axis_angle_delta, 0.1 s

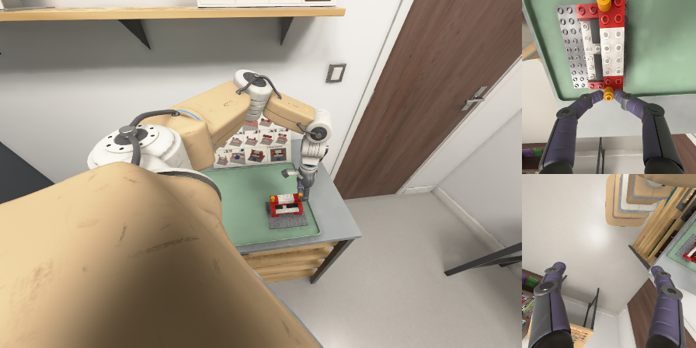R 282 -200 456, 0 0 -100, 0 100 0, 126, tips 0 -74 146, 0 74 147. L 419 342 96, 0 -1 -100, 44 90 -1, 12, tips 0 15 146, 0 -14 146. Base. Head 58 46. Camera 60 69 651, 37 59 -72, 84 -54 0

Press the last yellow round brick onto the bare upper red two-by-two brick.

right position: 0.0 0.0 0.0
left position: 0.0 0.0 0.0; gripper: 1.1
base: 0.0 0.0 0.0
